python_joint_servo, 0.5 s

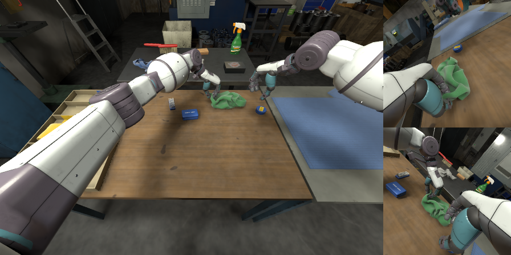R joints 98 65 -72 108 69 -60 25, 750 -305 1004, 0 0 -100, 94 34 0, 44, tips 21 26 153, 30 90 154, 6 90 154. L joints 97 5 -71 40 94 -62 -53, 917 -115 855, 0 0 -100, -21 98 0, 2, tips 23 -50 151, 30 -73 154, 6 -73 153. Torso joints 456. Base. Head 0 50. Camera 205 0 1409, 64 0 -77, 0 -100 0
right.servo_j([1.715, 1.131, -1.264, 1.879, 1.201, -1.045, 0.443])
right.gripper.move(0.044)
right.move_thumb(0.021, 0.026, 0.153)
right.move_index(0.030, 0.090, 0.154)
right.move_middle(0.006, 0.090, 0.154)
left.servo_j([1.694, 0.079, -1.239, 0.696, 1.639, -1.076, -0.933])
left.gripper.move(0.002)
left.move_thumb(0.023, -0.050, 0.151)
left.move_index(0.030, -0.073, 0.154)
left.move_middle(0.006, -0.073, 0.153)
torso.move(0.456)
base.move(0.000, 0.000, 0.000)
head.move(0.001, 0.879)

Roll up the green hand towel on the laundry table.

right.servo_j([1.709, 1.155, -1.259, 1.879, 1.246, -1.025, 0.368])
left.servo_j([1.732, 0.154, -1.268, 0.850, 1.634, -1.086, -0.780])
left.gripper.move(0.000)
left.move_thumb(0.025, -0.070, 0.143)
left.move_index(0.029, -0.056, 0.148)
left.move_middle(0.007, -0.066, 0.151)
head.move(-0.001, 0.878)
